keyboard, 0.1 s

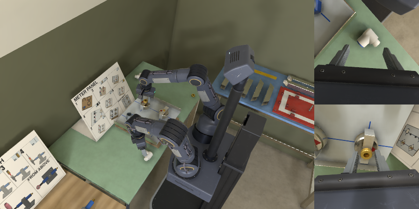R 45 1183 1226, 5 98 20, -97 0 25, 37. L 48 1211 876, 26 97 5, 19 0 -98, 78. Base. Camera 1296, 7 70 71, 99 -10 0

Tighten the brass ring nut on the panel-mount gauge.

R> k1 q12 l1
